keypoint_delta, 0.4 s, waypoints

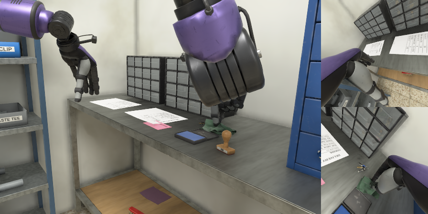R 248 281 1011, -8 99 -8, 62 11 77, 0, tips 27 72 216, 28 97 218, 12 79 110, -17 75 98, -39 74 89. L -348 198 1161, 0 100 0, -11 0 -99, 168, tips 26 19 216, 37 -182 218, 7 -183 219, -22 -184 213, -49 -181 180. Camera 1207, 0 22 98, 100 -1 0

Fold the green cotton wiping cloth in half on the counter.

R497506503505502503512500510t501515495i503484494m500500500r500500500l501499500 L500500500
